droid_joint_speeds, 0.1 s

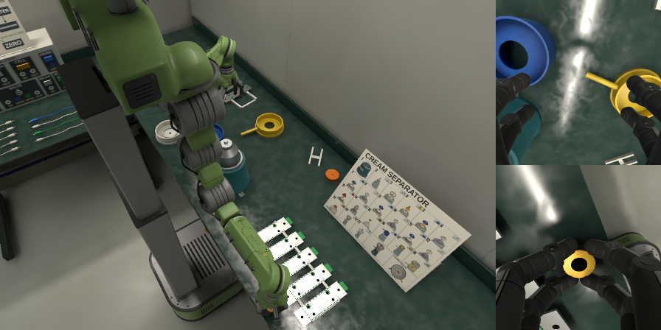R joints 89 -8 16 81 146 106 -99, 84 -537 796, 0 -1 -100, -91 42 0, 5, tips 21 -8 144, 18 14 146, -18 9 145, -18 -8 145. L joints 8 -36 77 69 124 142 -53, 414 244 1001, -1 1 -100, 98 18 0, 94, tips 18 55 147, 18 -55 147, -18 -55 146, -18 55 146. Torso joints 836. Base. Camera -136 -773 1919, 34 54 -77, 83 -55 -2

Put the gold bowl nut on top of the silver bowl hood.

[0.00, 0.00, 0.00, 0.00, 0.00, 0.00, 0.00, 1.00, 0.000, 0.000, 0.000, 0.000, 0.000, 0.000, 0.000, 0.000, 0.000, 0.000, 0.000, 0.000, 0.00, 0.00, 0.00, 0.00, 0.00, 0.00, 0.00, 0.25, 0.000, 0.000, 0.000, 0.000, 0.000, 0.000, 0.000, 0.000, 0.000, 0.000, 0.000, 0.000, 0.000, 0.000, 0.000, 0.00]
